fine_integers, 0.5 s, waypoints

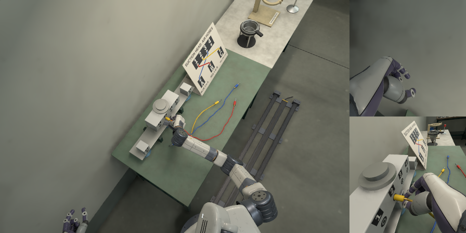R 716 -99 182, 59 33 -74, 49 -87 0, 0, tips 13 38 124, 16 57 125, 7 45 63, -10 42 56, -22 41 51. L 359 430 570, 90 -30 -33, -31 -95 2, 15, tips 15 -25 124, 15 -68 125, 6 -44 74, -10 -40 66, -21 -39 60. Base. Camera 86 80 1549, 42 -14 -90, -44 -89 -7
71591,-9917,18203,-26800,-6991,-10436,0,1305,3831,12363,1589,5703,12506,659,4453,6333,-1034,4167,5620,-2180,4117,5126,35933,43027,57008,23826,-3617,16873,1530,1512,-2539,12441,1520,-6770,12529,629,-4367,7414,-997,-4029,6618,-2132,-3904,5968,0,0,0

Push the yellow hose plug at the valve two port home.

71189,-10185,18247,-26619,-7171,-10545,0,1805,6200,11353,2079,3324,11415,655,4469,6298,-1019,4358,5546,-2166,4191,5057,36340,43370,56768,23834,-3583,16828,1536,1464,-2539,12405,1494,-6810,12532,623,-4362,7418,-1004,-4041,6576,-2074,-3895,5935,5,2,9
